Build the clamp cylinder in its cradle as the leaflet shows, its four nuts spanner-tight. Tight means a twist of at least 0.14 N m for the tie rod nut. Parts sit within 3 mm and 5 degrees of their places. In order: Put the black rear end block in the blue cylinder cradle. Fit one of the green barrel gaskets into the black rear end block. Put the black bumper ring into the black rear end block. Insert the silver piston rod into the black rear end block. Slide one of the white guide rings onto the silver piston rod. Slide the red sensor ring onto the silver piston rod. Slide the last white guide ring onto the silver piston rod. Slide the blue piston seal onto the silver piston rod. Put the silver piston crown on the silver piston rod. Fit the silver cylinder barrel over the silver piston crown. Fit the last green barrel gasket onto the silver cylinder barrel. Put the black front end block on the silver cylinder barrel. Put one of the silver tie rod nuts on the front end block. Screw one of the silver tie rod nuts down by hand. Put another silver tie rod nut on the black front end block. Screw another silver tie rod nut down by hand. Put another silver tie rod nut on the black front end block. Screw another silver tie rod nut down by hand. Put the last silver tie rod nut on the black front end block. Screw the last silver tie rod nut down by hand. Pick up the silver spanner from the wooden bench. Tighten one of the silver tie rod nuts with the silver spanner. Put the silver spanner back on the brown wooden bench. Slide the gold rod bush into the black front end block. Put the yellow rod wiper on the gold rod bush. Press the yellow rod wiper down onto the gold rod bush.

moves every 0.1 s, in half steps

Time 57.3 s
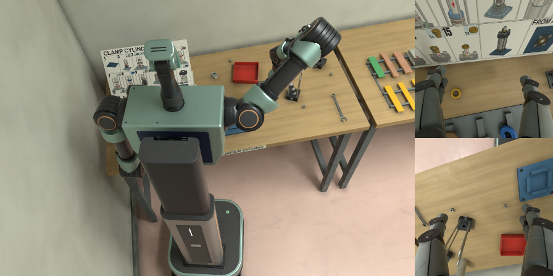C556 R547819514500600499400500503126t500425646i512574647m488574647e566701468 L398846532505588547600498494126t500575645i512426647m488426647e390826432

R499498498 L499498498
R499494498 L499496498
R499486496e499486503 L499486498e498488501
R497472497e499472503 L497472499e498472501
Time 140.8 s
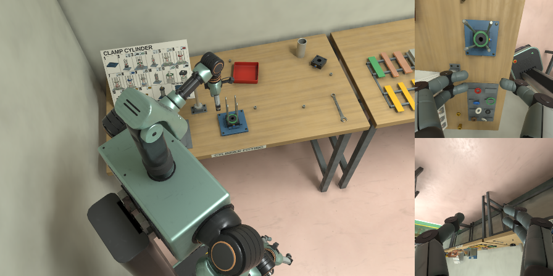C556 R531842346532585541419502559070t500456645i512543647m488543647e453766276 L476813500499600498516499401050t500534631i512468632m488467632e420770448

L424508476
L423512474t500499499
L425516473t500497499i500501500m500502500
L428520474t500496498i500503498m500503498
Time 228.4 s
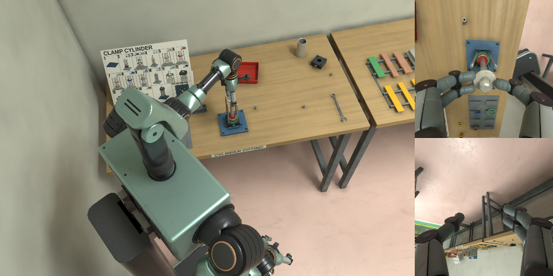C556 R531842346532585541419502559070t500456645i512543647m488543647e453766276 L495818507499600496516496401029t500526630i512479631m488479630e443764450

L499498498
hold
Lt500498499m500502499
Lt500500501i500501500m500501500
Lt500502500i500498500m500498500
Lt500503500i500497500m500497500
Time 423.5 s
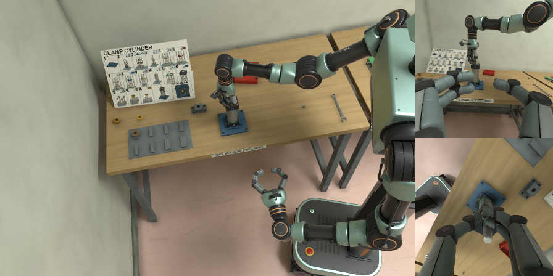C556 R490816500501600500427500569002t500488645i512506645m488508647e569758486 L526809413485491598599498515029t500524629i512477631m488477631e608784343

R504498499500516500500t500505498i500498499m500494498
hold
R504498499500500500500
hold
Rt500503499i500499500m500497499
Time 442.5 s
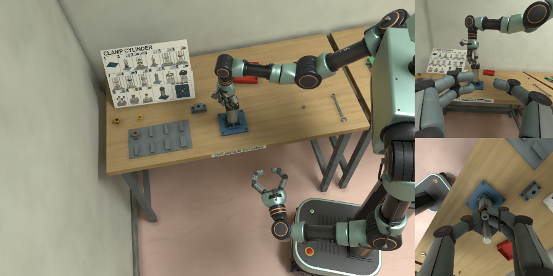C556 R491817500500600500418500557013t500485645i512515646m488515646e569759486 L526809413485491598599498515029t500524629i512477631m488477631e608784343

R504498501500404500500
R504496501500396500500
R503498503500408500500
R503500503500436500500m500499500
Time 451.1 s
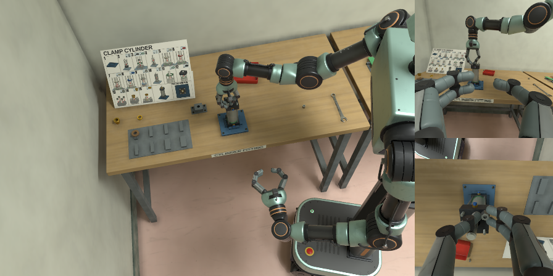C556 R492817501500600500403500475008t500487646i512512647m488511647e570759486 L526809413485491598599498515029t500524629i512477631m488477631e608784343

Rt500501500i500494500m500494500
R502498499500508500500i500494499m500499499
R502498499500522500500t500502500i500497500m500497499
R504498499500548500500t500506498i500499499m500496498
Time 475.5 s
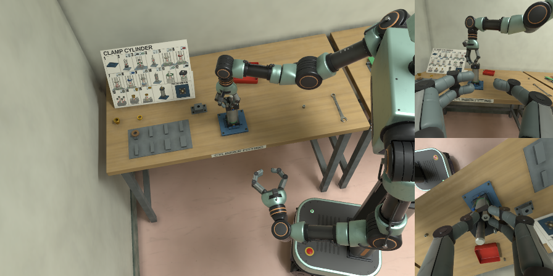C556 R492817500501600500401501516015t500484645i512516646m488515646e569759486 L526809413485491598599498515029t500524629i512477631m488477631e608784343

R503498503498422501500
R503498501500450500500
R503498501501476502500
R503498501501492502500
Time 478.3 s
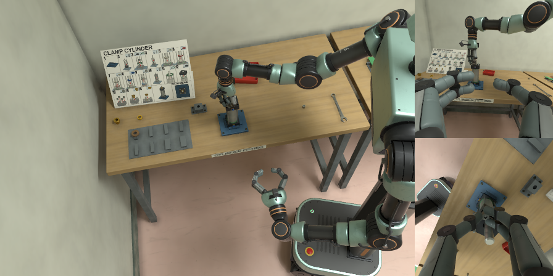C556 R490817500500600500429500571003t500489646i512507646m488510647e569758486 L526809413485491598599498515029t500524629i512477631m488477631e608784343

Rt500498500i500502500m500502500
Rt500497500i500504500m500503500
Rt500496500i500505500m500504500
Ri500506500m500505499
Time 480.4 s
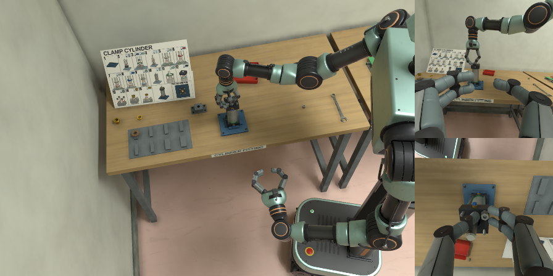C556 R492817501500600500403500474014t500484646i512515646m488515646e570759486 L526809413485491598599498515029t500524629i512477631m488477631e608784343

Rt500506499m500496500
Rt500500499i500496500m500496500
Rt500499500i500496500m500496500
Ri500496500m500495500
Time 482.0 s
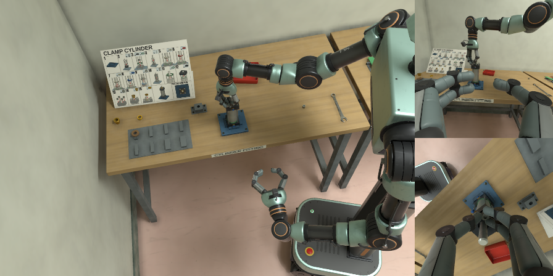C556 R491817500500600500411500546003t500488645i512507646m488509647e569759486 L526809413485491598599498515029t500524629i512477631m488477631e608784343

R502498499500542500500
R504498499500542500500
R504498499500540500500
R504498499500526500500
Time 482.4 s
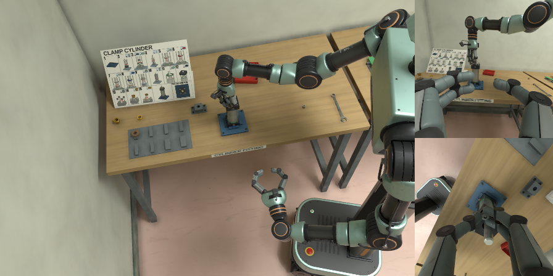C556 R490817500500600500428500570003t500488645i512506646m488509647e569759486 L526809413485491598599498515029t500524629i512477631m488477631e608784343

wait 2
Rt500504499i500499500m500494498
Rt500501500m500498500
Rt500499500i500501500m500501500
Rt500498500i500502500m500502500
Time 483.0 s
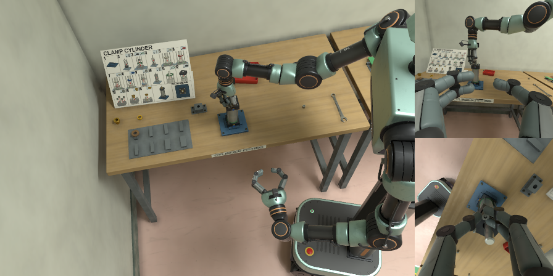C556 R490817500500600500430500571004t500488645i512507646m488510647e569759486 L526809413485491598599498515029t500524629i512477631m488477631e608784343

Rt500497500i500504500m500503500
Rt500496500m500503500
Rt500499500i500503500
R503498501i500503500
hold
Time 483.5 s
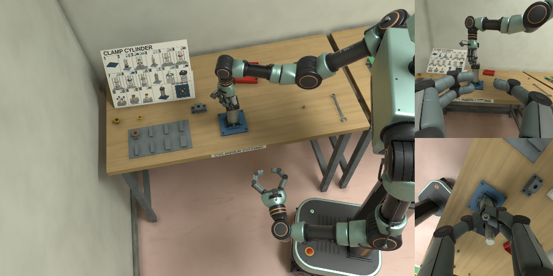C556 R491817500500600500430501571011t500485645i512511646m488514647e569759486 L526809413485491598599498515029t500524629i512477631m488477631e608784343

Ri500502500
R503498501500498500500
R503498501500486500500i500499500
R503498501500466500500i500499500
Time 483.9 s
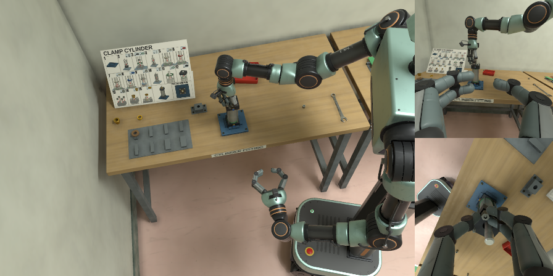C556 R491817500501600500427501568011t500485645i512512646m488514647e569758486 L526809413485491598599498515029t500524629i512477631m488477631e608784343

R503498501501436502500t500499500i500501500m500501499
R503498501501410502500i500503500
R504498501500398500500
R504496501500400500500i500502501
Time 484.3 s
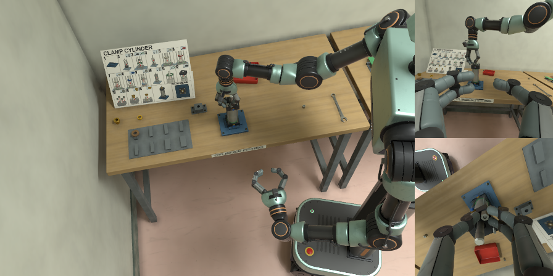C556 R491817500500600500401500517013t500484645i512514646m488515647e569759486 L526809413485491598599498515029t500524629i512477631m488477631e608784343

R504496501500420500500
R503498501500448500500
R503498501500476500500
R502498499500492500500
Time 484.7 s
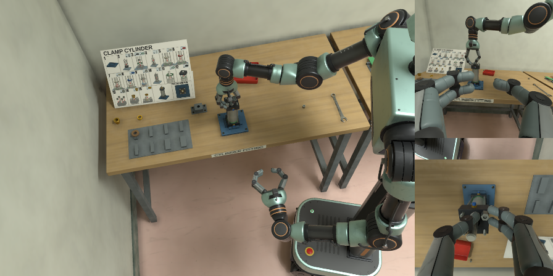C556 R492817501500600500403500475014t500484645i512515647m488515647e570759486 L526809413485491598599498515029t500524629i512477631m488477631e608784343

R502498499500498500500
Rt500504500i500495500m500496500
Rt500505500i500494500m500495500
Rt500505500
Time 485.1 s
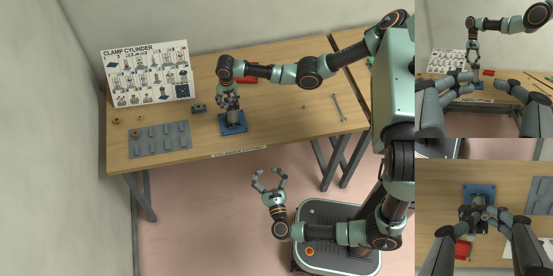C556 R492817501500600500403500474011t500486645i512513647m488514647e570759486 L526809413485491598599498515029t500524629i512477631m488477631e608784343

Rt500499500i500494500m500495500
Ri500494500m500495500
Rt500505498i500497499m500497499
Rt500512495i500495497m500494497
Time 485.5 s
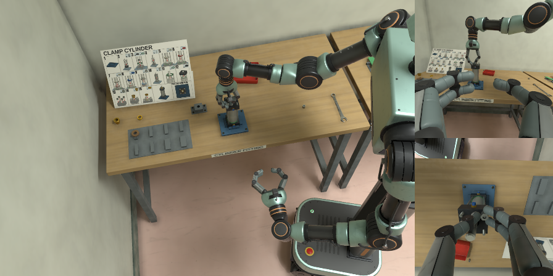C556 R492817501500600500403500475006t500486646i512507647m488509647e570759486 L526809413485491598599498515029t500524629i512477631m488477631e608784343

R504498501t500518492i500493495m500491495
R504496501500502500500i500492496m500490495
R502496499500512500500i500494497m500488494
R502496499500524500500t500514494
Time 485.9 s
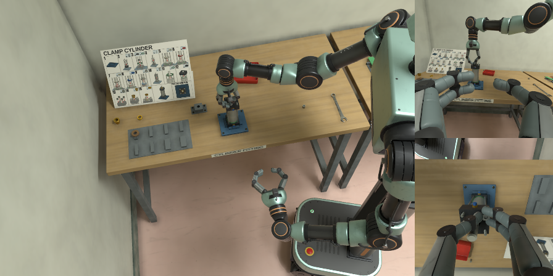C556 R492818501501600500403500478000t500490645i512504645m488510646e570759486 L526809413485491598599498515029t500524629i512477631m488477631e608784343

R502494499500534500500
R502494499500540500500
R500496500501542502500
R500496500501544502500
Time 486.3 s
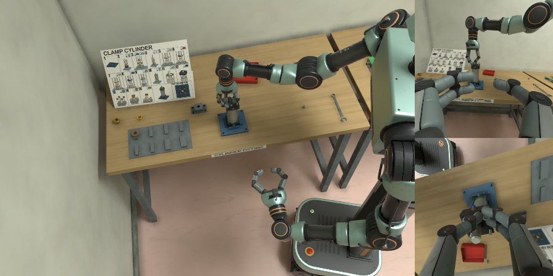C556 R492817500500600500400500505000t500490645i512504645m488511646e570759486 L526809413485491598599498515029t500524629i512477631m488477631e608784343

R502496499500544500500
R502496499500542500500
R500496500500542500500i500496499m500486494
R500496500500544500500
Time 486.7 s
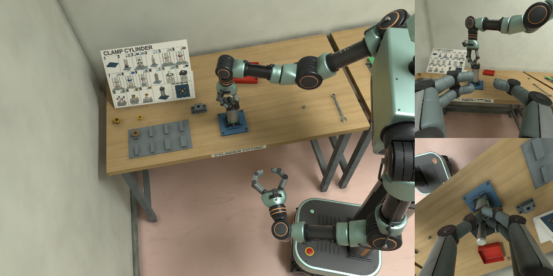C556 R491817500501600500406500535000t500490645i512504645m488511646e569759486 L526809413485491598599498515029t500524629i512477631m488477631e608784343

R500496500500544500500
R500496500500544500500
R502496499501544502500
R502498499501540502500
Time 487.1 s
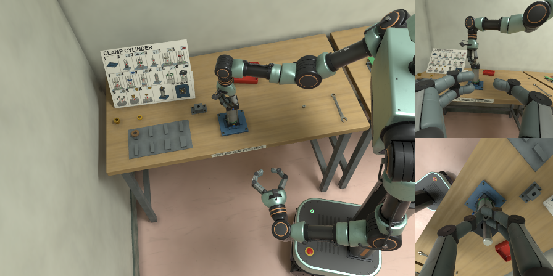C556 R490817500500600500422500563000t500490645i512503645m488511647e569758486 L526809413485491598599498515029t500524629i512477631m488477631e608784343

R502498499500524500500i500499499m500485493
R502496499500510500500
Rt500514493i500502501
Ri500495498m500490496
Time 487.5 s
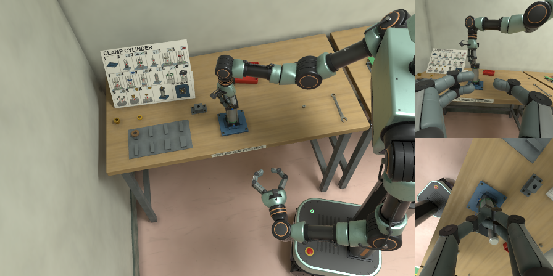C556 R490817500500600500430500571000t500496643i512503644m488501642e569759486 L526809413485491598599498515029t500524629i512477631m488477631e607784343

Rm500497500
hold
Rt500509496
Ri500495498m500497499
hold
Ri500494498
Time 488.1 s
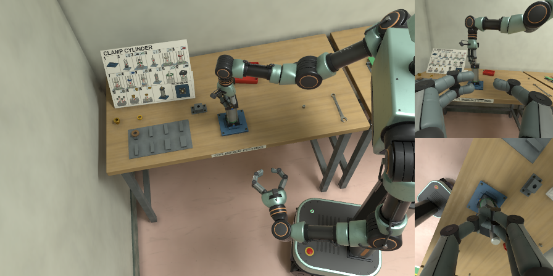C556 R490817500500600500430500571000t500496643i512501644m488500643e569759486 L526809412485491598599498515029t500524629i512477631m488477631e607784343

hold
Rt500510495i500494497
Rm500496499
hold
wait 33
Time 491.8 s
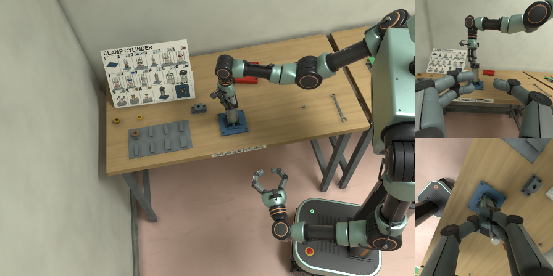C556 R490817500500600500430500571000t500496643i512500644m488499643e569758486 L526809412485491598599498515029t500524629i512477631m488477631e607784343

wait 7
Ri500495498m500497499
Rt500503498i500501499m500503500
Rt500493501i500511502m500512502
Rt500487502i500516502m500516503
Ri500515503m500517504
Ri500514503m500517504
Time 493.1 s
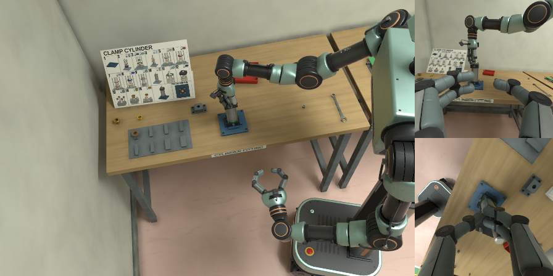C556 R490816499500600500430500571005t500486645i512508644m488507644e569758486 L526809412485490598599498515029t500524629i512477631m488477631e607784343

Ri500512503m500515504
Ri500511503m500514504
Ri500509503m500513504
R504510505i500508502
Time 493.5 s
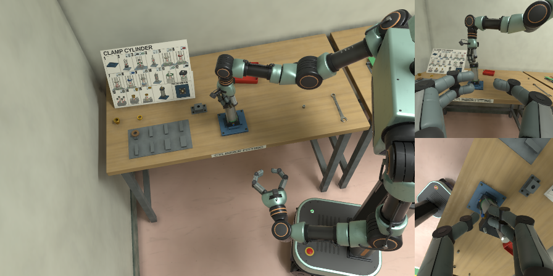C556 R490816499499600500430499571016t500483645i512516646m488515646e569758486 L526809412485490598599498515029t500524629i512477631m488477631e607784343

Ri500507502m500511503
Rm500510503
Ri500505502m500509503
Rm500508503
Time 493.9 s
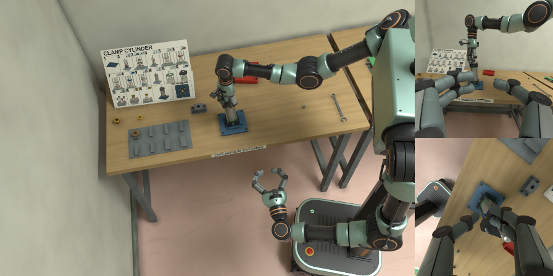C556 R490816499499600501430499571019t500483645i512519647m488519647e569758485 L526809412485490598599498515029t500524629i512477631m488477631e607784343

Ri500503501
Ri500502501m500505502
Ri500501501
Rm500503501
Ri500500501m500502501
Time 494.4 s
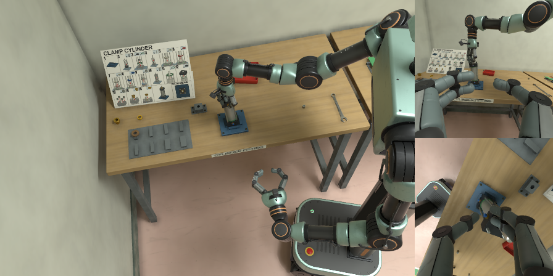C556 R490816499499600501430499571019t500483645i512518647m488520648e569758485 L526809412485490598599498515029t500524629i512477631m488477631e607784343

Rm500502501
Ri500500501m500501501
R507508502i500501500
R509508501i500501500m500502501
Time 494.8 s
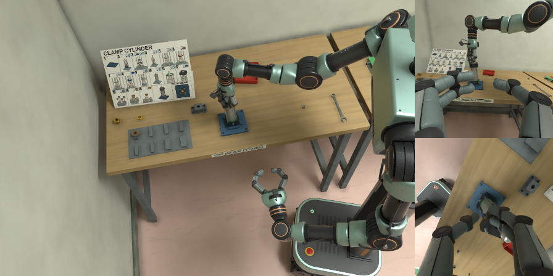C556 R490816499499600501430499571016t500483645i512515647m488518648e569759485 L526809412485490598599498515029t500524629i512477631m488477631e607784343

R508504499m500501500
R508500497
R508500497i500502500m500500499
hold
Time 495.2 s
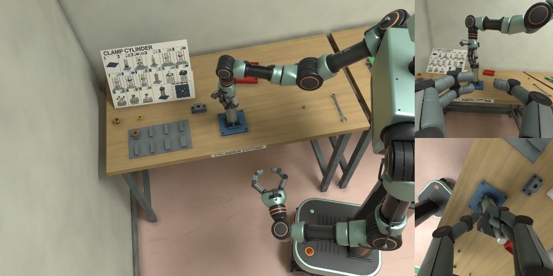C556 R491817499500600500430500571015t500483645i512514646m488517647e570760485 L526809413485491598599498515029t500524629i512477631m488477631e607784343

R506498500m500500499
R506498498i500504501
R508498497
R508500497m500501501
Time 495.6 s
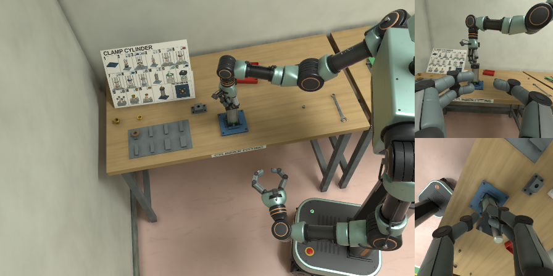C556 R492816498500600500430500571015t500483645i512514646m488516646e571761485 L526809413485491598599498515029t500524629i512477631m488477631e607784343

Ri500505501
R504500499
R504500499i500506502m500502501
R506500500i500506502
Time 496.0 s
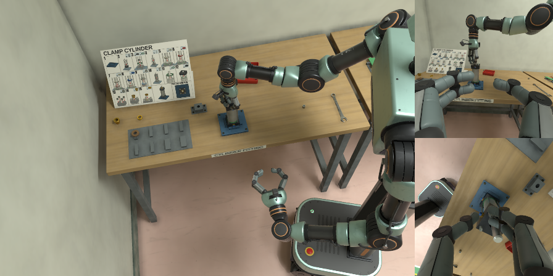C556 R493816498500600500430500571015t500483645i512515646m488516647e571761484 L526809413485491598599498515029t500524629i512477631m488477631e607784343

R506500500i500506502
R506502498
hold
R506502498
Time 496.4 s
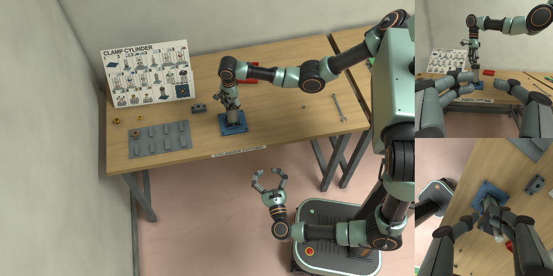C556 R493816497500600500430500571017t500483645i512517647m488517647e572762484 L526809413485491598599498515029t500524629i512477631m488477631e607784343

R507502495
hold
R508502497m500498499
R508502497i500502501
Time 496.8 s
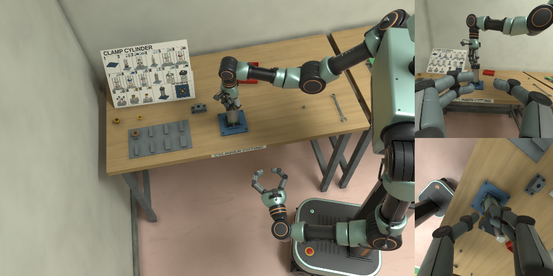C556 R494817497500600500430500571018t500483645i512518647m488518647e572763483 L526809413485491598599498515029t500524629i512477631m488477631e607784343

R509502497m500497499
R509502497i500501501
R508500497
R508500497i500499500
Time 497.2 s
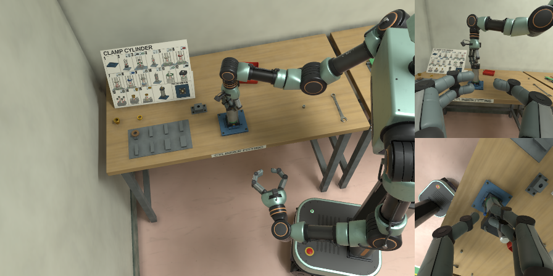C556 R495817496500600500430500571018t500483645i512520648m488516647e573764483 L526809413485491598599498515029t500524629i512477631m488477631e608784343

Ri500498500
R506498498i500497499
R506498498i500496499
R506498500
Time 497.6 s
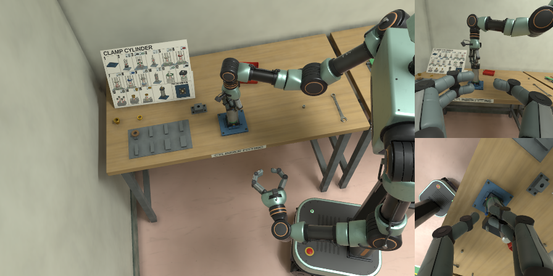C556 R495817495500600500430500571016t500483645i512517647m488516647e574764482 L526809413485491598599498515029t500524629i512477631m488477631e608784343

R504498501i500498499
hold
R502498499
hold
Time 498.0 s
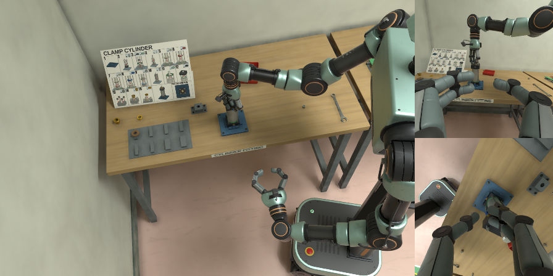C556 R496817495500600500430500571015t500483645i512515646m488516647e574764482 L526809413485491598599498515029t500524629i512477631m488477631e608784343

Ri500501500
hold
hold
R507492495
R511488490
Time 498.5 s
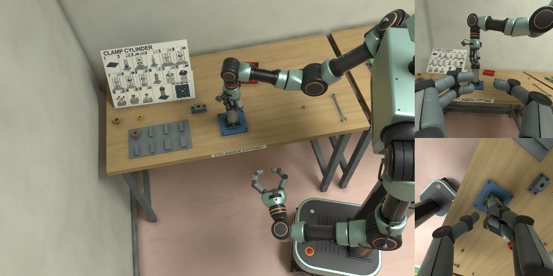C556 R496816495500600500430500571016t500483645i512516646m488516647e574765482 L526809413485491598599498515029t500524629i512477631m488477631e608784343

R519482487
R528480488500498500500
R541482496498496501500
R555488506498492501500
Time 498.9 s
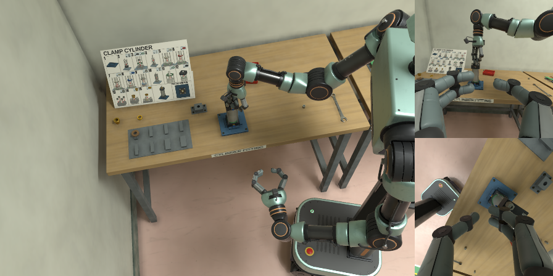C556 R502813493499600499428500570016t500483645i512516646m488516647e579769480 L526809412485491598599498515029t500524629i512477631m488477631e608784343

R563492516498490501500
R564496518500490500500
R562508521499492498500
R560522521499492498500
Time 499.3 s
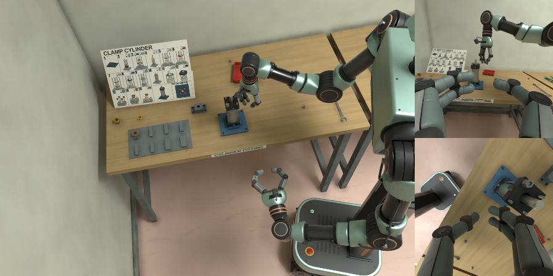C556 R515814497499600499424500565016t500483645i512516646m488516647e590776482 L526809413485491598599498515029t500524629i512477631m488477631e607784343

R557530524500490500500
R558534526500490500500t500499500m500501500
R556532527500492500500
R558534526500492500500
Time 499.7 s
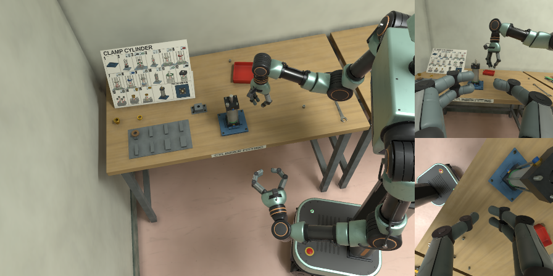C556 R527821502499600499420500560017t500483645i512516646m488516647e602781486 L526809413485491598599498515029t500524629i512477631m488477631e607784343

R558534526500492500500
R558536526500492500500i500501500
R553532524500492500500
R553532524500490500500
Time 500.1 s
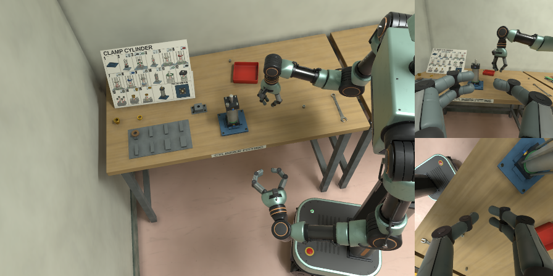C556 R539828507499600499416500554017t500482645i512516646m488516647e615783492 L526809413485491598599498515029t500524629i512477631m488477631e607784343

R552532526500490500500
R552530526499492498500t500499500i500501500m500501500
R555526525500492500500
R560522526500492500500
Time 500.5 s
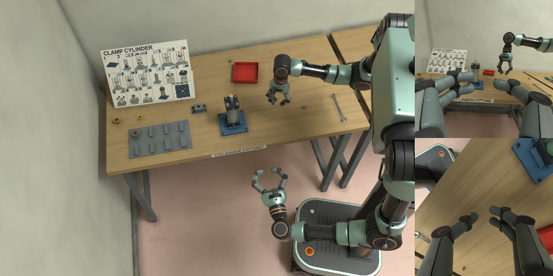C556 R550835513500600499413500549019t500482645i512517646m488517647e626782499 L526809413485491598599498515029t500524629i512477631m488477631e607784343

R564524526500492500500
R560524526500492500500
R559526524500492500500
R559524522500492500500
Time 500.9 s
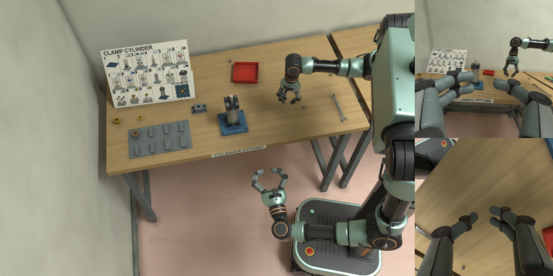C556 R561839517500600499410500544019t500481645i512517646m488517647e639779506 L526809413485491598599498515029t500524629i512477631m488477631e607784343

R560522521500492500500
R561520517498492501500t500499500i500501500m500501500
R564520514498492501500
R563518512500494500500
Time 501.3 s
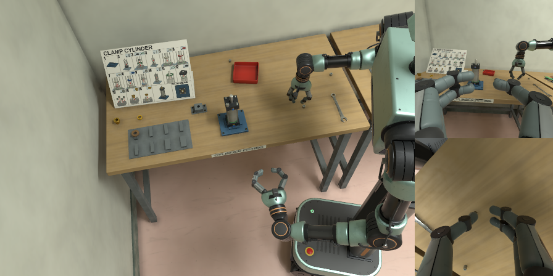C556 R575845522500600498408500538021t500481645i512518646m488518647e651773513 L526809413485491598599498515029t500524629i512477631m488477631e607784343

R558522514500494500500
R549526513500494500500t500499500i500501500m500501500
R533532510
R515532505
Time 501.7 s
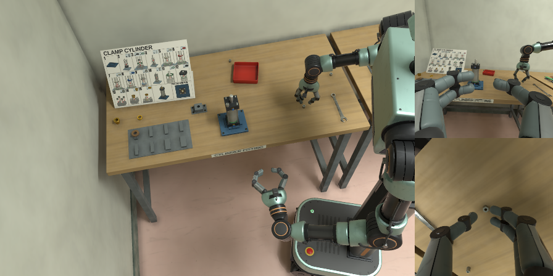C556 R584851524500600498406500535022t500480645i512519646m488519647e658768516 L526809413485491598599498515029t500524629i512477631m488477631e607784343

R503528503
R500518500
R500508500
R502502499
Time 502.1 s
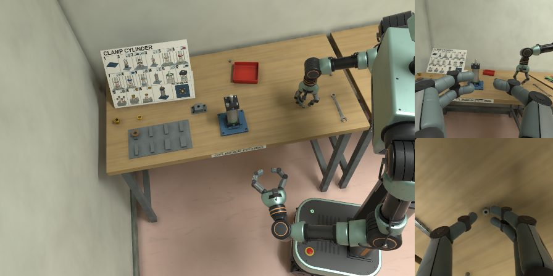C556 R584854524500600498406501535022t500480645i512519646m488519647e657770514 L526809413485491598599498515029t500524629i512477631m488477631e607784343

hold
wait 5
R500500500
R500504500t500501500i500499500m500499500
R500508500500498500500
